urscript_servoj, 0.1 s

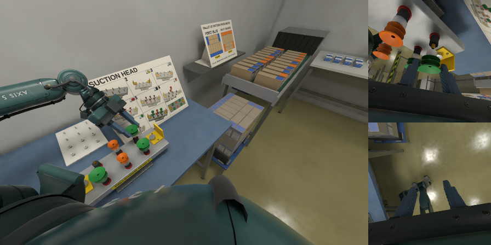R joints 127 73 -100 100 -74 112 47, 390 -400 1161, 0 0 -100, -30 -95 0, 54. L joints 107 90 -111 119 -57 69 112, 342 282 1000, 0 -61 -79, 100 1 -1, 42. Torso joints 410. Base. Head 15 46. Camera 107 21 1339, 67 18 -72, 26 -97 0
servoj([2.2195, 1.2729, -1.7525, 1.7509, -1.2972, 1.9612, 0.8167]) # right
rq_move(129) # right
servoj([1.8655, 1.5698, -1.9377, 2.0817, -1.0003, 1.2112, 1.9634]) # left
rq_move(157) # left
set_torso([0.410])
set_base([0.000, 0.000, 0.0000])
set_head([0.2616, 0.8032])

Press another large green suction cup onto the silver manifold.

servoj([1.8566, 1.5705, -1.9417, 2.0800, -1.0019, 1.2015, 1.9526]) # left
rq_move(180) # left
set_base([0.000, 0.000, 0.0001])
